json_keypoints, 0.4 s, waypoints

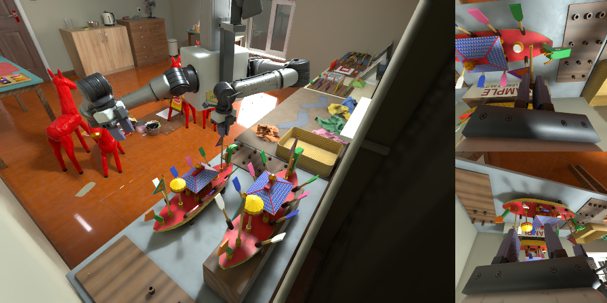R 238 -527 1109, 25 24 -94, -69 72 0, 45. L 333 -162 1046, 0 0 -100, -9 100 0, 10. Base. Camera 975 -601 1552, -64 46 -62, 56 83 4
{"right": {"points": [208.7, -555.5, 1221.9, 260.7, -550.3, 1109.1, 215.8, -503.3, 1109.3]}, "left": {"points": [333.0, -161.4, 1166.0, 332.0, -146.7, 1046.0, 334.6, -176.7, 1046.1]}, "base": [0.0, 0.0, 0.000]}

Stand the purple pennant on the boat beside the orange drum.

{"right": {"points": [208.7, -555.6, 1222.0, 260.7, -550.4, 1109.2, 215.8, -503.4, 1109.4]}, "left": {"points": [332.5, -159.6, 1157.3, 332.5, -151.2, 1037.1, 334.2, -171.4, 1037.4]}}
